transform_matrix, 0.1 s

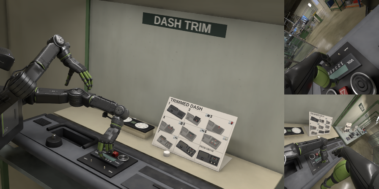R 421 70 384, 0 0 -100, 100 0 0, 96, tips 15 -12 123, 21 106 124, 4 106 125, -13 107 122, -28 104 102. L 582 42 46, 10 -7 -99, 51 86 -1, 45, tips 15 -15 125, 24 -76 125, 6 -75 125, -10 -40 66, -21 -39 59. Base. Camera 879 -1397 887, -9 94 -33, 99 13 8
right matrix: 0.000 1.000 -0.001 0.421 1.000 0.000 -0.002 0.070 -0.002 -0.001 -1.000 0.384; gripper: 0.096; thumb: 0.015 -0.012 0.123; index: 0.021 0.106 0.124; middle: 0.004 0.106 0.125; ring: -0.013 0.107 0.122; little: -0.028 0.104 0.102
left matrix: -0.856 0.508 0.098 0.582 0.504 0.861 -0.066 0.042 -0.118 -0.007 -0.993 0.046; gripper: 0.045; thumb: 0.015 -0.015 0.125; index: 0.024 -0.076 0.125; middle: 0.006 -0.075 0.125; ring: -0.010 -0.040 0.066; little: -0.021 -0.039 0.059
base: 0.000 0.000 0.000

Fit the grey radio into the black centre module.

right matrix: 0.000 1.000 -0.001 0.421 1.000 0.000 -0.001 0.070 -0.001 -0.001 -1.000 0.384
left matrix: -0.859 0.507 0.063 0.582 0.506 0.862 -0.039 0.042 -0.074 -0.002 -0.997 0.046; gripper: 0.037; thumb: 0.015 -0.020 0.125; index: 0.024 -0.071 0.125; middle: 0.006 -0.070 0.125; ring: -0.010 -0.041 0.066
